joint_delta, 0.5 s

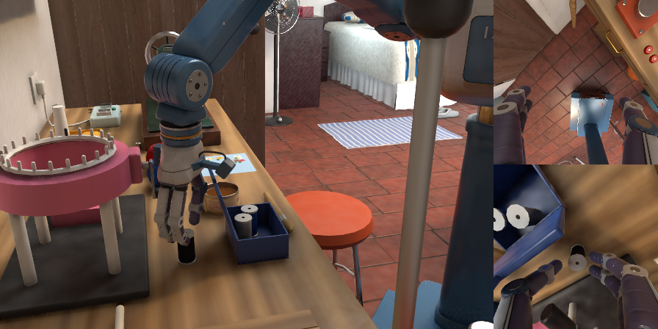R joints 117 18 63 -14 -54 -19, 637 -389 65, -4 -6 -100, 98 21 -5, 39, tips 0 -29 145, 12 28 146, -12 27 147. L joints 131 0 64 0 -66 90, 659 225 204, 0 0 -100, 0 -100 0, 126, tips 0 75 145, 12 -74 147, -12 -74 147. Torso joints 678. Camera 1126 38 424, -78 -50 -37, -53 85 -2

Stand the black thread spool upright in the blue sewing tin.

R487500497503511498501t500500500i500500500m500500500 L500500499500500500500
